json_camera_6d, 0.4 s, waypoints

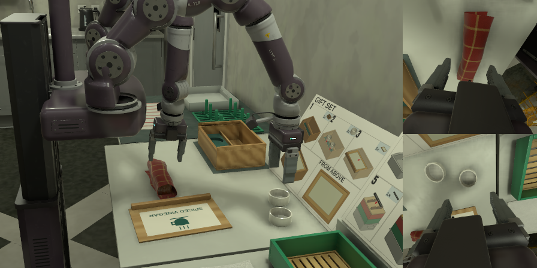R 208 95 1128, -3 94 35, 23 35 -91, 85. L -112 70 1348, -17 89 42, -96 -5 -28, 80. Base. Camera 1486, 2 -94 -35
{"right": {"position": [0.208, 0.095, 1.128], "rotation": [0.972, -0.057, 0.228, 0.233, 0.345, -0.909], "gripper": 0.085}, "left": {"position": [-0.112, 0.070, 1.348], "rotation": [0.227, 0.453, -0.862, -0.959, -0.049, -0.278], "gripper": 0.080}, "base": [0.000, 0.000, 0.000]}

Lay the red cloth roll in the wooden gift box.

{"right": {"position": [0.203, 0.094, 1.125], "rotation": [0.972, -0.062, 0.226, 0.233, 0.346, -0.909], "gripper": 0.085}, "left": {"position": [-0.117, 0.069, 1.345], "rotation": [0.228, 0.454, -0.861, -0.960, -0.043, -0.277], "gripper": 0.080}, "base": [0.001, 0.000, 0.000]}
